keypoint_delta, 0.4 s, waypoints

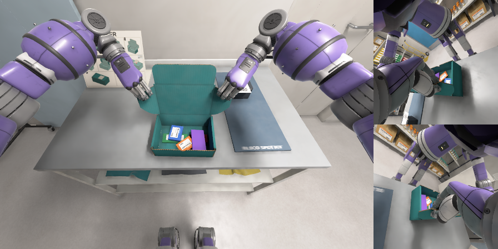R 144 337 363, -29 95 10, -53 -7 -84, 0, tips 15 36 123, 21 47 123, 5 52 126, -12 57 120. L -157 337 364, 29 95 10, -52 7 85, 0, tips 15 -38 123, 21 -49 125, 6 -52 124, -12 -55 120. Base. Head 0 54. Camera 1351, 0 81 58, 100 0 0

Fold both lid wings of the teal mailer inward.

R494500494506500504503500505t505533482i498484491m501485490r500499500 L506500494495500503497500505t505464479i497524487m499511494r500503499 B500500500 E501500
